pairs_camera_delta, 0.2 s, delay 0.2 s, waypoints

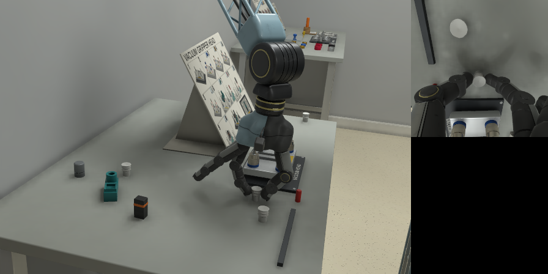R 111 110 1016, -10 92 37, -95 -20 25, 19, tips 0 -23 176, 30 125 157, 0 19 179, -30 121 160. Base. Camera 488, 5 -93 -35

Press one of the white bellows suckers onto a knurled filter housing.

position x=+0 y=+0 z=+0 grip=-17 thumb thumb_x=+0 thumb_y=+8 thumb_z=-3 index index_x=+0 index_y=-4 index_z=+3 middle middle_x=+0 middle_y=-14 middle_z=-7 ring ring_x=+0 ring_y=+2 ring_z=-2 | base forward=+1 left=+0 turn_left=+0.0
